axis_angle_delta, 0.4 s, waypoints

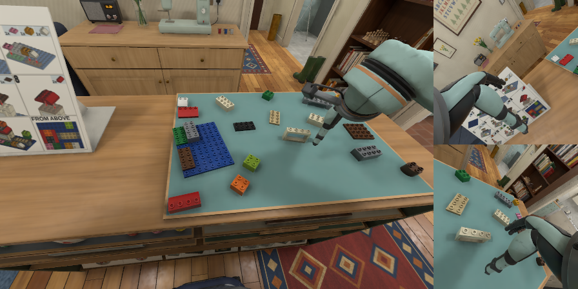R 484 -329 76, 0 1 -100, 63 -78 -1, 77, tips 13 -6 105, 18 84 105, 3 84 105. L 503 277 332, 0 0 -100, -100 0 0, 81, tips 13 10 103, 18 -89 104, 3 -90 105. Base. Head -9 32. Camera 251 -13 345, 62 -13 -77, -14 -99 5

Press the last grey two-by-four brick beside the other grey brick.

right position: -2.8 -11.0 -0.1; rotation: -0.01 0.01 -1.00 25.5; gripper: 7.7; thumb: 0.0 0.0 0.0; index: 0.0 0.0 0.0; middle: 0.0 0.0 0.0
left position: 0.0 0.0 0.0
base: 0.0 0.0 0.0
